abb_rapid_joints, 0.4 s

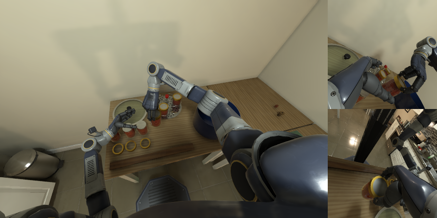R joints 12 69 -65 55 94 -110 -106, 472 -50 234, 0 0 -100, -88 48 0, 63, tips 15 7 125, 24 85 125, 6 84 125, -10 43 56, -22 42 51. L joints 4 0 10 88 87 -65 -3, 477 71 220, 2 -100 -7, -100 -2 0, 96, tips 15 12 123, 21 -105 124, 4 -106 125, -13 -107 121, -28 -103 103. Torso joints 689. Base. Camera 108 -17 743, 60 -14 -79, -23 -97 0
T_ROB_R: MoveAbsJ [11.5,69.5,-65.2,55.2,94.2,-110.0,-105.8], vmax, fine, tool0;
T_ROB_R: g_MoveTo 62.8;
T_ROB_R: Set_thumb [15.0,6.8,124.5];
T_ROB_R: Set_index [23.5,84.8,125.2];
T_ROB_R: Set_middle [6.0,84.4,124.8];
T_ROB_R: Set_ring [-9.8,43.2,56.0];
T_ROB_R: Set_little [-22.0,42.1,50.6];
T_ROB_L: MoveAbsJ [3.8,0.5,9.6,88.0,87.1,-65.0,-2.7], vmax, fine, tool0;
T_ROB_L: g_MoveTo 96.0;
T_ROB_L: Set_thumb [15.4,12.3,123.0];
T_ROB_L: Set_index [20.7,-105.4,124.3];
T_ROB_L: Set_middle [3.5,-105.9,125.4];
T_ROB_L: Set_ring [-12.7,-107.1,121.3];
T_ROB_L: Set_little [-27.6,-103.0,103.0];
Set_torso [689.3];
Set_base [0.0,0.0,0.0];

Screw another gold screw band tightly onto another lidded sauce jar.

T_ROB_R: MoveAbsJ [5.3,79.3,-80.0,48.1,104.9,-113.0,-124.2], vmax, fine, tool0;
T_ROB_R: g_MoveTo 48.2;
T_ROB_R: Set_thumb [17.2,43.3,118.4];
T_ROB_R: Set_index [22.0,64.9,123.0];
T_ROB_R: Set_middle [5.7,67.3,121.8];
T_ROB_R: Set_ring [-10.0,42.6,55.8];
T_ROB_R: Set_little [-21.7,42.1,50.5];
T_ROB_L: MoveAbsJ [-3.7,-0.8,2.3,83.8,91.6,-51.4,-8.8], vmax, fine, tool0;
T_ROB_L: Set_thumb [15.5,12.3,123.1];
T_ROB_L: Set_index [20.7,-105.5,124.5];
T_ROB_L: Set_middle [3.6,-105.6,124.8];
T_ROB_L: Set_ring [-12.8,-107.0,121.3];
T_ROB_L: Set_little [-27.9,-104.8,102.5];
Set_base [0.1,-0.1,0.0];
